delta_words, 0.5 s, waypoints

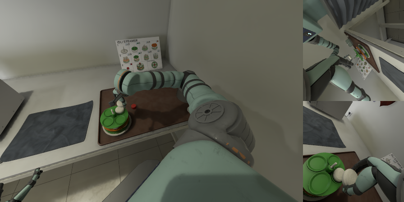R -153 386 348, 1 100 1, -67 0 74, 44, tips 13 11 105, 17 68 105, 3 68 105. L -420 410 36, -35 21 91, -94 0 -35, 81, tips 13 10 103, 18 -89 104, 3 -90 105. Base. Head -44 47. Camera 1550, 0 73 68, 100 0 0

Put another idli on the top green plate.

R left 78 down 12 near 61 ccw 19 close 15t501512499i500491499m500497500 L near 1 tipaway 0t500500500i500500500m500500500 B500500500
